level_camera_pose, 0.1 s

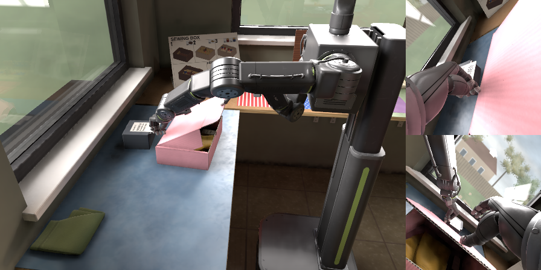R 42 515 1100, -60 80 5, -79 -60 7, 54, tips 13 6 104, 18 73 105, 3 72 105, -11 73 102, -23 74 92. L -166 658 1093, -4 100 8, 48 9 -87, 0, tips 11 -55 96, 17 -35 103, 3 -39 102, -10 -42 102, -23 -44 91. Base. Camera 753, -1 52 85, 100 1 0
R511629525440580505421440507054t500500500i500500500m500500500r500500500l500500500 L458665523496600508548509413000t500500500i500500500m500500500r500500500l500500500 B500500500

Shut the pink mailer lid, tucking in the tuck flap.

R511630524439579506421439507054 L459666523496600507548508413000t506486490i498513492m501503498
